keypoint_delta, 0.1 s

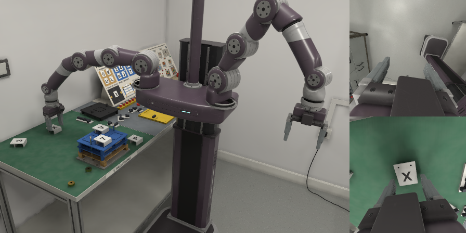R -631 778 1464, 0 100 0, 46 0 89, 68. L 457 493 883, 0 100 0, -88 0 48, 94. Base. Camera 817, 2 43 90, 100 -4 0

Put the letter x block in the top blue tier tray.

R501513500499500500499500500 B500500500
